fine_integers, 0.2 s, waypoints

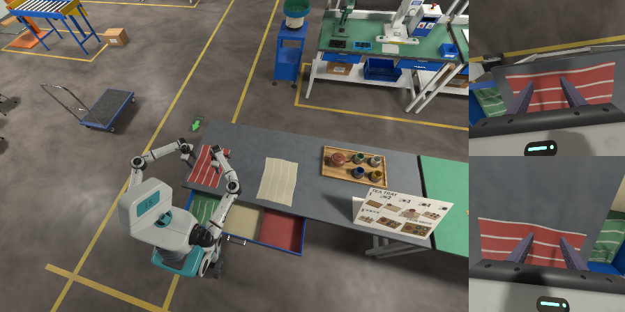R 576 -96 875, -1 5 -100, -100 -3 1, 70. L 572 126 873, -1 -5 -100, 100 3 -1, 70. Base. Camera -67 -536 2284, 47 22 -85, 30 -95 -8
57640,-9636,87491,-22350,21647,655,6951,57152,12604,87331,21664,22338,-582,6964,0,0,0

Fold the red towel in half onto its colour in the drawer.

59782,-9433,86191,-22335,21582,523,6651,59262,12525,86132,21503,22359,-460,6664,-28,-1,0
